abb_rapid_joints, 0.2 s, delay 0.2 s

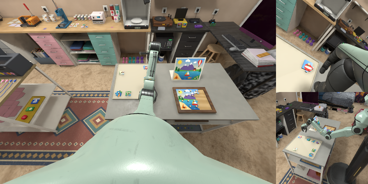R joints 11 45 77 2 -85 -5, 818 -120 157, -1 0 -100, 100 -9 -1, 14, tips 20 33 148, 21 79 150, 8 52 90, -14 48 80. Torso joints 586. Base. Head 0 57. Camera 100 -18 754, 54 1 -84, 0 -100 -1
MoveAbsJ [10.5,45.1,76.6,2.5,-85.0,-5.1], vmax, fine, tool0;
g_MoveTo 13.7;
Set_thumb [19.5,33.0,148.3];
Set_index [20.6,79.3,150.0];
Set_middle [8.2,52.2,89.9];
Set_ring [-13.5,48.3,79.9];
Set_torso [586.2];
Set_base [0.0,0.0,0.0];
Set_head [0.0,57.3];

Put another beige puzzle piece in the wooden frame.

MoveAbsJ [9.1,56.1,58.5,4.7,-77.4,-8.4], vmax, fine, tool0;
g_MoveTo 13.6;
Set_thumb [20.0,33.1,148.0];
Set_index [20.5,79.4,149.9];
Set_middle [8.2,52.2,90.1];
Set_ring [-13.5,48.3,80.0];
Set_base [-0.1,0.0,0.0];
